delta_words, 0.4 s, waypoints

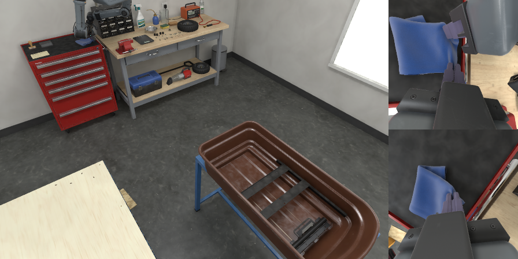R -1099 1023 2560, -42 90 9, 20 0 98, 4. L -1038 1027 2490, -16 73 67, 84 -25 48, 5. Base. Camera 2049, 0 68 74, 100 0 0

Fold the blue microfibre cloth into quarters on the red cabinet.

R left 8 down 28 near 9 ccw 1 close 2 L left 4 down 28 near 7 tipnear 6 ccw 2 tipleft 10 open 1 B500500500
